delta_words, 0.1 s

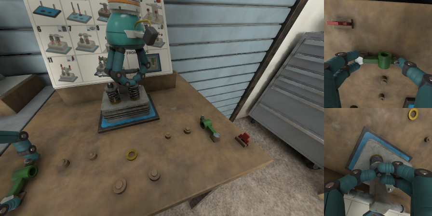R -82 141 273, -7 100 -7, -61 -9 -78, 4, tips 0 -13 129, 12 8 130, -12 10 130. L -268 228 70, 0 100 0, -31 0 95, 68, tips 0 44 145, 12 -41 144, -12 -41 145. Base. Head -17 40. Camera 252, 0 64 77, 100 0 0

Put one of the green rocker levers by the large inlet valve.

R down 2 tipaway 0 close 4t500505498i500498500m500492494 L up 11 away 1 tipaway 0 close 15t500490500i500510497m500510497 B500500500 E501500
